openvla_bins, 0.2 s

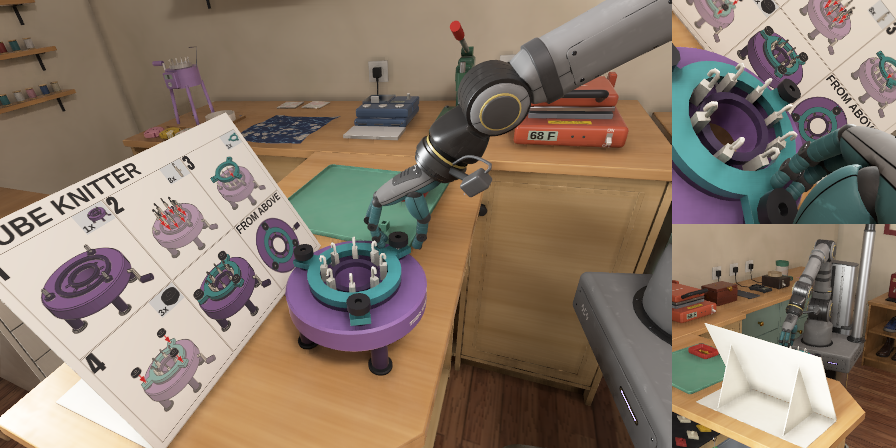R 88 23 533, 12 85 52, -94 -7 34, 36, tips 12 15 105, 18 64 106, 3 64 106. Base. Camera 425, -11 -85 -52

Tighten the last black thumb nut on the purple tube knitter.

128 128 128 127 112 120 115 128 128 128 128 128 128 128 128 128 128 128 128
